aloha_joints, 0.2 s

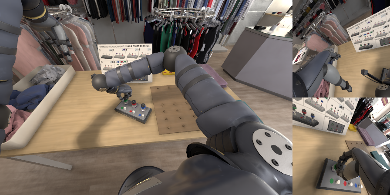R joints 96 17 -107 93 72 -104 141, 548 -113 88, 0 0 -100, 40 -92 0, 19, tips 15 30 124, 24 64 126, 6 64 125, -10 42 57, -22 41 52. L joints 90 6 -41 78 39 -115 43, 609 47 378, 0 0 -100, -100 0 0, 96, tips 15 12 123, 21 -106 124, 4 -106 125, -13 -107 122, -28 -104 102. Torso joints 654. Base. Camera 120 -38 544, 59 -32 -74, -47 -88 0
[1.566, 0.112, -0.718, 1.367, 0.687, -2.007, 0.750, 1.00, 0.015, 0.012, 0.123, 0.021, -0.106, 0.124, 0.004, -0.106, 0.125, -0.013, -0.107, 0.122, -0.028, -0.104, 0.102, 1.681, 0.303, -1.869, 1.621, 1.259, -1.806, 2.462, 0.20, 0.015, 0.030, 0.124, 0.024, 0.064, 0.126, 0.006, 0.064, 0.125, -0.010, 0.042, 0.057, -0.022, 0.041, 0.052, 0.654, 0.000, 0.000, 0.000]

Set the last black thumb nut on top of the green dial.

[1.560, 0.114, -0.720, 1.372, 0.685, -2.005, 0.752, 1.00, 0.015, 0.012, 0.123, 0.021, -0.106, 0.124, 0.004, -0.106, 0.125, -0.013, -0.107, 0.122, -0.028, -0.104, 0.102, 1.704, 0.264, -1.916, 1.563, 1.340, -1.797, 2.541, 0.04, 0.016, 0.034, 0.123, 0.023, 0.062, 0.125, 0.006, 0.063, 0.124, -0.010, 0.042, 0.060, -0.022, 0.040, 0.055, 0.656, 0.000, 0.000, 0.000]
